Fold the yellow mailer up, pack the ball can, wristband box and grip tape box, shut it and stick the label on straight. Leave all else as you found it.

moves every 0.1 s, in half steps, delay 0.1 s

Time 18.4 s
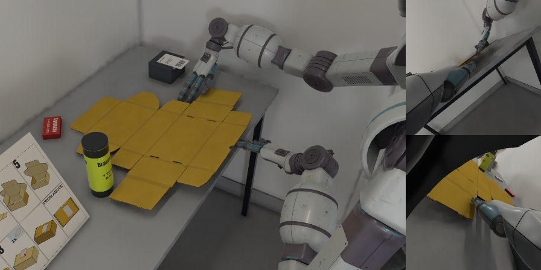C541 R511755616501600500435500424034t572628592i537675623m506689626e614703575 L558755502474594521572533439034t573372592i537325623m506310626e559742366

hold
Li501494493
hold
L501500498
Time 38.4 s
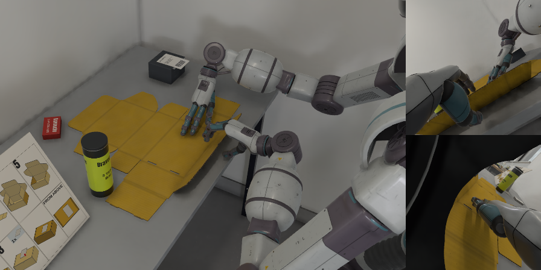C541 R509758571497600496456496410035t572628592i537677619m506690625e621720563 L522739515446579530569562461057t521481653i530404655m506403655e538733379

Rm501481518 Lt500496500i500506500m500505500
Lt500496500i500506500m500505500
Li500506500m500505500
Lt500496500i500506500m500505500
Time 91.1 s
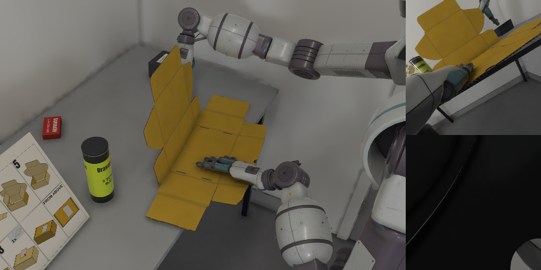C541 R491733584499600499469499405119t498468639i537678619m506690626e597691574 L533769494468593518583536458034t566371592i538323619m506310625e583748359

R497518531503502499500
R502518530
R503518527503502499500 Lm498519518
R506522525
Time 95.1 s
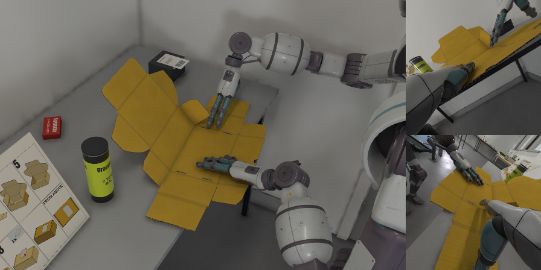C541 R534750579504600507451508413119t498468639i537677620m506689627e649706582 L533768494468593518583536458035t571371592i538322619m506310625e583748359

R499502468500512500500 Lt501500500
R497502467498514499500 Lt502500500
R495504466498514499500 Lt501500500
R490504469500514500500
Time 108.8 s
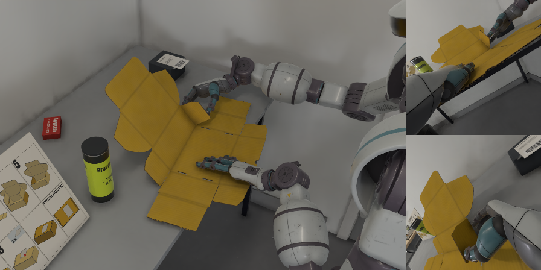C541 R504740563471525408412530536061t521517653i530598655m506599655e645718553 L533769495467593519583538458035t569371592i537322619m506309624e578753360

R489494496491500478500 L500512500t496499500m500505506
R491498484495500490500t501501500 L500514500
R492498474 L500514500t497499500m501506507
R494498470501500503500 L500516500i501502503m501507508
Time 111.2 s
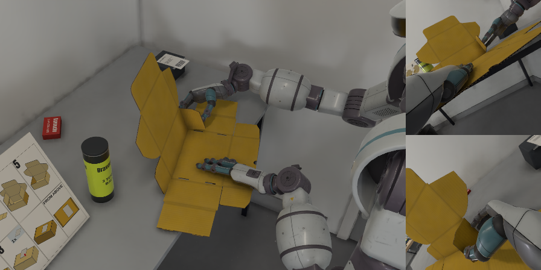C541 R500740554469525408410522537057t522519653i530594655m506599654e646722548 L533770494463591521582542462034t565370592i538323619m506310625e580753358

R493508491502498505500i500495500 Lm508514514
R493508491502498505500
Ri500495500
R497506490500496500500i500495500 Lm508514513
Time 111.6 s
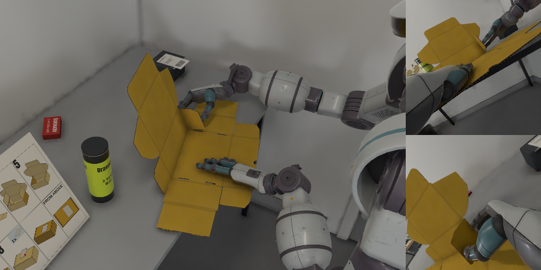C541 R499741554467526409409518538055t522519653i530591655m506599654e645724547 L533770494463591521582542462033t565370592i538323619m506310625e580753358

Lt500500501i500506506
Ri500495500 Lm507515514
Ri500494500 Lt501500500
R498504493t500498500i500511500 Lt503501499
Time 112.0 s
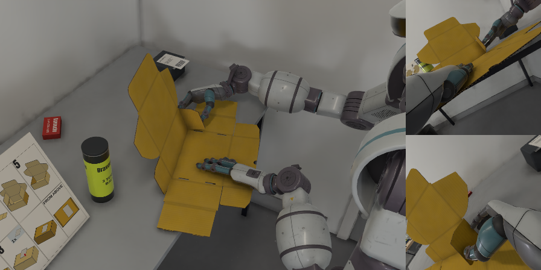C541 R499741554467525409409518538055t522519653i530589655m506599654e644724547 L533770494463591521582542462033t566370592i538323619m507310625e580753358

R500504500t500497500i500514499
R498504506499494497500t499496500i500516499 Lt504502500i501506507
R490502509498488493500i500510499 Li500506507m506515515
R484500509498482489500i500501500 Lt501501500
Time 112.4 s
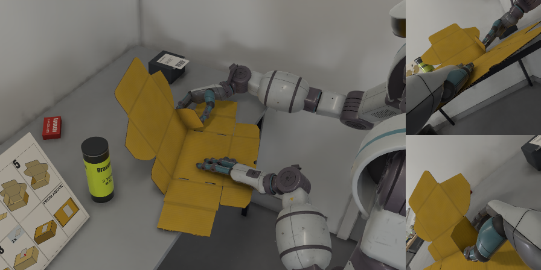C541 R499741554469525408408518536063t522517653i530602654m506599654e643723547 L533770494463591521582542462034t568371591i538323619m507310625e580753358

R480498508497480484500i500496501 Li500506506
R481500506497480484500i500494501
R481498506497478484500t500502500i500499500 Lt501500500i500505506m505516515
R479500505497478484500t501507500i500498500m500498500
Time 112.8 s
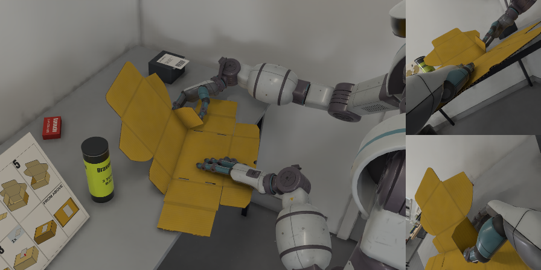C541 R496740555485525404407528522065t521515653i530602655m506599654e632718552 L533770494463591521582542462035t569372592i538323620m507310625e580753358

R479498505497478484500i500498500
R485500505498484487500t501507500i500496500 Lt499499500i500505505
R492500504500492494500t500497500i500499500m500502500
R497502501t500495500m500502500 Lt498499500i500504504
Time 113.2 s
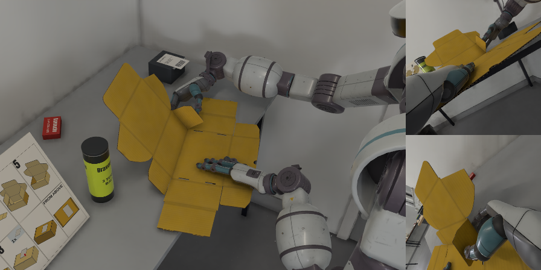C541 R493739556501523403408539508057t521521653i530599655m506597654e617711554 L533770494463590521582543461035t570372592i538323620m507310626e580753358

Rt500493500 Lt496499500
hold
Lt497499500
Lt498499500
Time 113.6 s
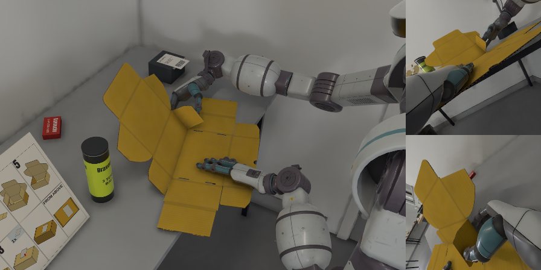C541 R493739556503524403408539507064t521515653i530599655m506599654e616711554 L533770494463591521582542461033t566370592i537323620m507310625e580753358

R499504504 Lt498499500m505516515
hold
Lt500500499
Rt500501500 Lt501500500
hold
Rt500502500
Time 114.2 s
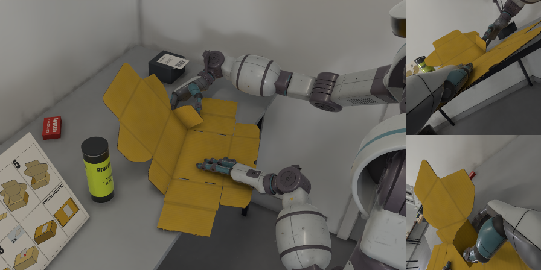C541 R493740556503524403408539507064t521514653i530599655m506599654e616711554 L533770494463591521582542461033t566370591i537323620m506310625e580753358

R497502497 Lt502501500
R497502490t500502500 Lt502501500
R498504489 Lt503502500i501504504
R498504489t500502500 Lt502501500
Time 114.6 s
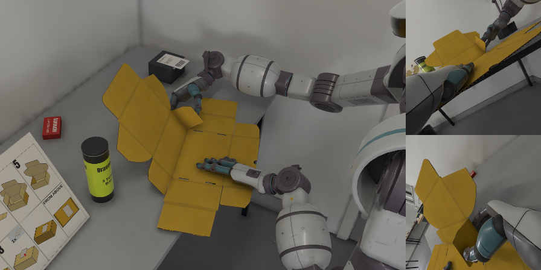C541 R493740555503524403408539507063t521516653i530599655m506599654e616711554 L533770494463591521582542461034t569371592i537323620m506310625e580753358

R497502490e506500502 Lt499500500
R497502490 Lt498499500
R497502490 Lt497499500
R498504489 Lt497499500m505516516
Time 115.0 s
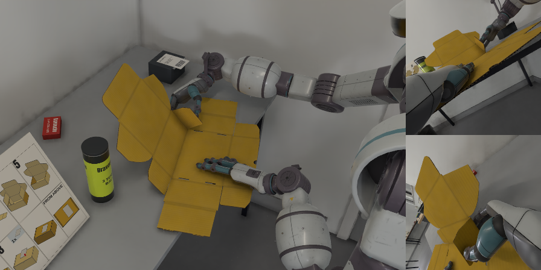C541 R493740552503524403408539507062t521517653i530599655m506599654e617711554 L533770494463591521582542461034t569371592i537323619m506310625e580753358

R498502489 Lt497499500
R500502489 Lt497499500
R500504489500502500500
R500504489
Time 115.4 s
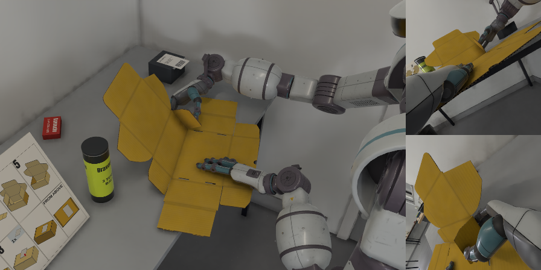C541 R493740550503524403408539507062t521517653i530599655m506599654e618712553 L533770494463591521582542461033t566370592i537323619m506310625e580753358

R500504489499502502500t500500499
R497502490499502502500
R497500490499504502500t500499500 Li501503504
R497500490
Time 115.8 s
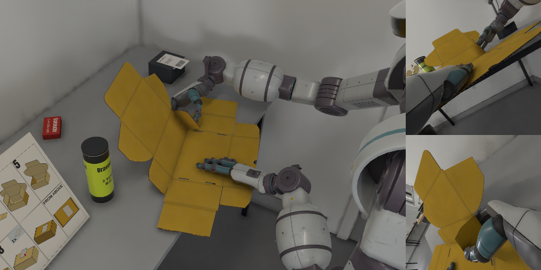C541 R492740547501524403408538509062t521517652i530599655m506599654e621714553 L533770494463591521582542461033t565370592i538323619m506310625e580753358

R499500491
R499500496500502500500t501500500
hold
Rt501500500
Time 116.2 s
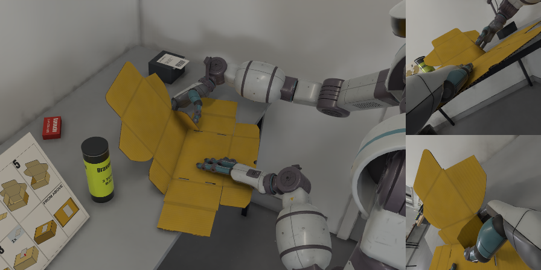C541 R492739546499524403408538510063t521516653i530600655m506599654e622715552 L533770494463591521582542461033t565370592i538323619m506310625e580753358

Lm505517515
R497504501499500502500m500498500
R497504501501500504500m500495500 Lm505517516
R497504501500502506500 Lm505517516
R497504501502502507500m500495500 Lm505518516
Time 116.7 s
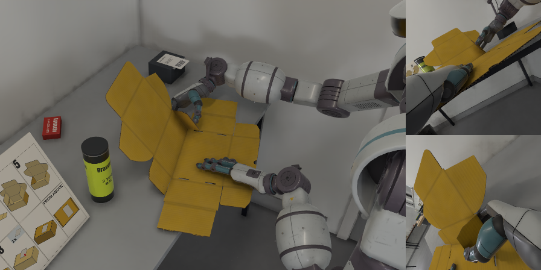C541 R492740546499524403407536510062t522516653i530600655m506597654e623715552 L533770494463591521582542461033t565370592i538323619m506310625e580753358

R497506501502502507500m500495500
R497504501501502509500m500495500 Li501503503
R498506499499500508500m500495500 Lm505519517
R497504501499500508500m500495500 Li501504503m505519518
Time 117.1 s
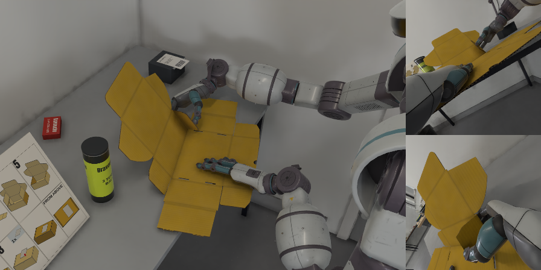C541 R492740546496525403406531512059t522516653i530599655m506591654e624717551 L533770494463591521582542461033t565370592i538323619m506310625e580753358

R497504501502502507500t499503500i500498500m499500500
R499504502502502507500t500508500i500496500
R499504502499502508500m500501500 Li501505505
R499506502499502508500t500507500i500496500m501498500 Li500505505m505518517
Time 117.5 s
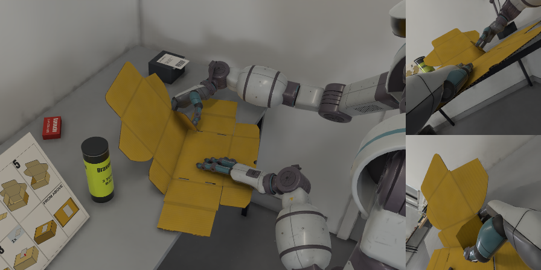C541 R492740545494525404404525513055t522518653i530598655m505589654e624719549 L533770494463591521582542461033t565370592i538323619m506310625e580753358

R497504501501502509500t500505499i500494499m501496499
R497502501501502509500t499505499i500493499m500496499 Li500504505
R497504501500500506500t500506499i500493499m500496499
Rt500506500i500494500m500497500
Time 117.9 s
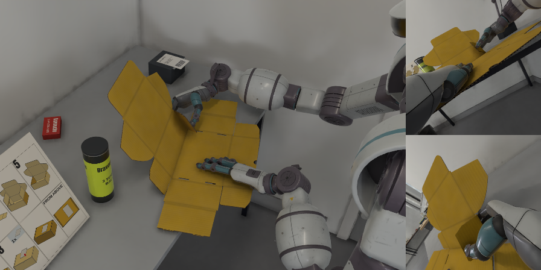C541 R491741545491525404403519514045t522524653i530593654m506586654e625720548 L533770494463591521582542461032t565370592i538324619m506310626e580753358

R497502501t500507500i500495500m500496500 Li500504505m504518517
Rt500508499i500494499m500496500
Rt500508499i500493499m500495500 Li500503504
Rt500507499i500492499m500496500
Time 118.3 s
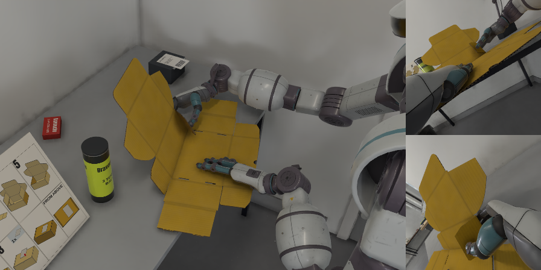C541 R491741545491525404403518514034t522530653i530589654m506581654e625721547 L533770494463590521582542461033t565370592i538323620m506310626e580753358

Rt500506499m500496499
Rt500506499i500494499m500496499 Lt501500500
Ri500495499 Lm505518518
Rt500505499i500495499m500496500
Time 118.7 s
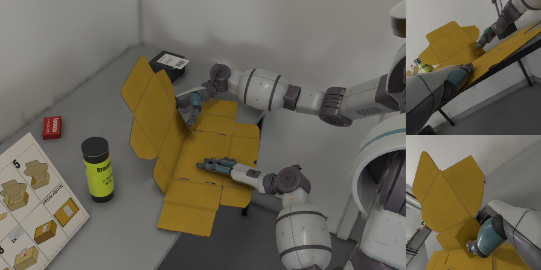C541 R491741545491525404403518514024t522536652i530583654m506577653e625721547 L533770494463591521582542461033t565370592i538323620m506310626e580753358

Ri500495500 Lt501500500
Rt500504500m500496500 Lt501501500i500503503
Rt500505499i500495499m500496499 Lt502501500m505519518
Rt500505499i500495499m500496499 Lt502501500
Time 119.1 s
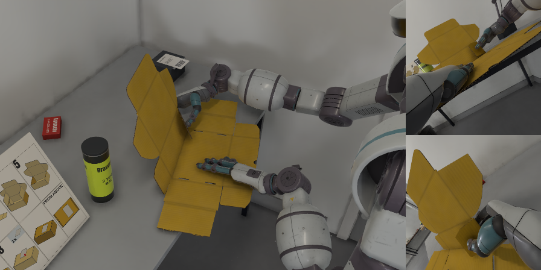C541 R491741545491525404403518514018t522539651i530579654m506574654e625721547 L533770494463590521582543461033t567370592i538323620m506310626e580753358

Rt501505499m500496499 Lm505519517
Rm500496499
Ri500497499m500496499 Lt500501500i500502503
Rt500504500m500496499 Lt499500500m506517516
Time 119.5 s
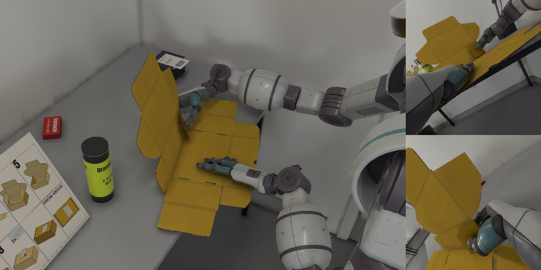C541 R491741545491525404403518514012t522542651i530576653m506572653e625721547 L533770494463590521582543461034t569371592i538323620m506311626e580753358

Rt500502500i500498500 Lt498499500
Rt500500501i500500501 Lt501500500i500501501
Rt500501500i500499500m500496499 Lt499499500
Rt500504499i500497499 Lt499500500m506518516
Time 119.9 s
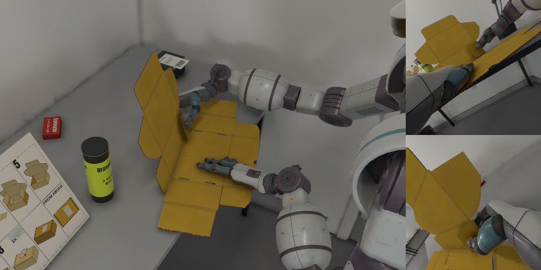C541 R491741545491525404403518514010t522542652i530575653m506570653e625721547 L533770494463590521582543461034t568371592i537323620m506310626e580753358

Rt501513496i500492497m501493497
Rt502519493i499489496m501491496 Li500502502
Rt502520493i499488496m501490496
Rt502516494i500490497m500491496
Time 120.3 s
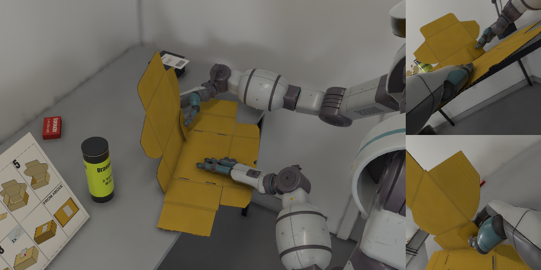C541 R491741545491525404403518514003t522546651i530572652m506568653e625721547 L533770494463591521582542461034t567371592i538322619m506310625e580753358

Rt502518493i500488496m500489495 Li500503503
Rt502522491i500486495m500488494
R499502502500502500500t502517494i500490497m501490496 L502520501
R502502505500504500500t502520492i500488495m501489495 L496514501491506488500
R504502508500508500500 L492510499491510488500m505518517
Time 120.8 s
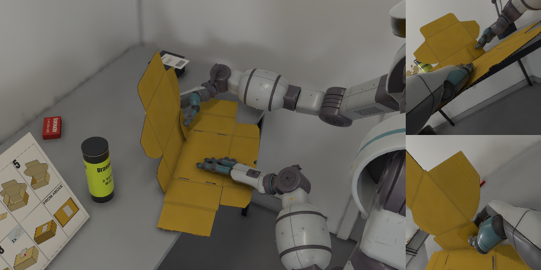C541 R491741545490525404403517514002t522547651i530570652m505567653e625721547 L533770494463591521582542461034t567371592i538323619m506310625e580753358

R504502508500510500500t502517493i499490496m501490495 L486508497491512488500t500499500
R504502508500510500500 L484508496491512488500m504517516
R504502508498510499500t502519493 L482510496492514487500i499500500m503515514
R505502510498510499500t502523491i500487495m501488494 L481514495494514487500t500500499i500498498m503513512e454490485
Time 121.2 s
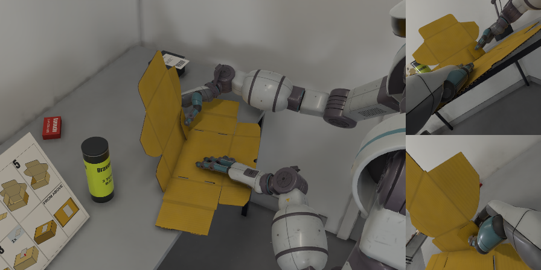C541 R492741547484526405404517521002t522546651i529570652m506567653e629722547 L531769494464591522579542456030t568370592i538325622m508315630e576752356

R505502508500510500500t503526489i500485493m500487493e528502504 L478516496493514489500t499500500m502512511
R504502508500512500500t503527488i500484493m500486492 L476516496493512489500t501501500m500511510
R504502506500512500500t503529488i500481493m501483492 L476514496494512487500i500499499m499510510
R506502506498510499500 L477514494493512489500m498510509
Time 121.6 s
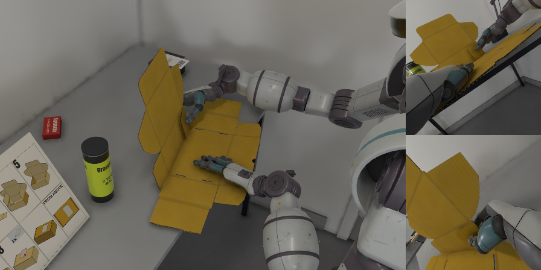C541 R493740549477525406405517528001t521547651i529570652m505568653e634723547 L527768493466591525575542449031t568370591i538323620m511315631e569750351

R504502506499510497500 L475514493493512489500t503501500m498509509
R502502505501512498500 L475514493493512489500m497510509
R504502506500512500500i498485493m495483491 L477514494493512489500m496508508
R504502506498510499500t503528488i497486493 L479514494493510489500m496508508
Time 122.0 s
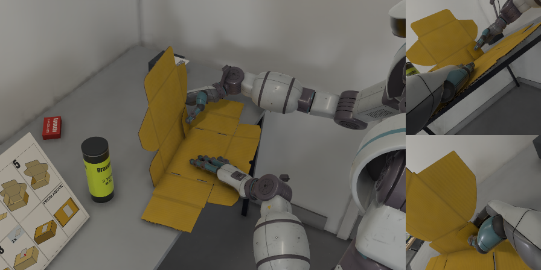C541 R493741550470526408408517535001t522546652i532568653m512568654e639724547 L523769492469591527570541442033t571372591i538323619m510313629e562747347

R504502506498510499500t503527489i498487494 L476514496493510489500t501501500m496507507
R504504506500510500500t504524490i499488494m503484491 L476516496495510490500t499500500m495507507
R502504505t504522492i500488495m505486493 Lm496507507
R501504503t503520493i499489496 Lt501500500m495507507
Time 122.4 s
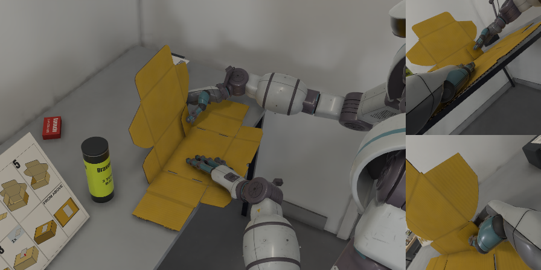C541 R494740552463525411411517542001t521546651i530569653m503567654e643725546 L519769491472591529565540436035t571372591i538323619m508312627e556744343

R499502502498502499500i499489495 Lt500500501
R500502500t502521492m500486492 Lt499499500
Lt496499500
L498508499t497499500m496508508
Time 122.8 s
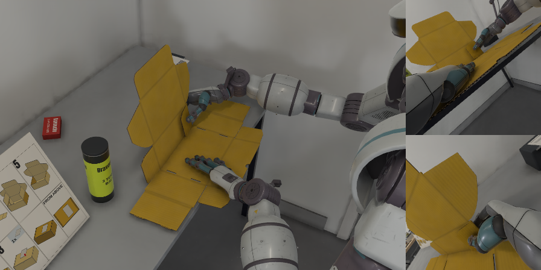C541 R494741552461525411411517543002t522546652i530569653m507567654e644725546 L519769491473592530565540435035t571372592i538323619m507311626e555744342

Rt503524490i500487494m501484491 L511492498492500493500
Ri500486494 L530472498492502493500t497499500e486498510
Rt502522491i499487495m502486492 L543462499495504492500t499499500m498506506
Rt500515495i499491497m503489494 L549460499496504494500t501500500m500503503
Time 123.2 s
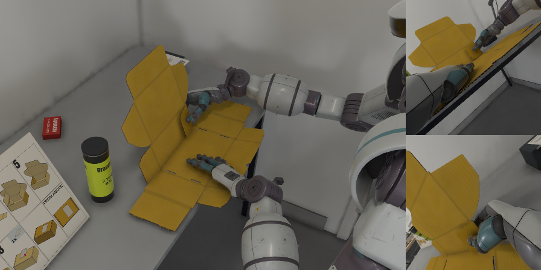C541 R494741552462525411412517543001t523546652i530570653m504566653e644725546 L522766490474593528565538434031t568371592i538323619m503316631e554744343

L554464498495504496500t504501500m502495495
L556470497497504497500t503501500m503493493
L556476497497504497500m503493493e514506509
L556480497496504499500t502501500
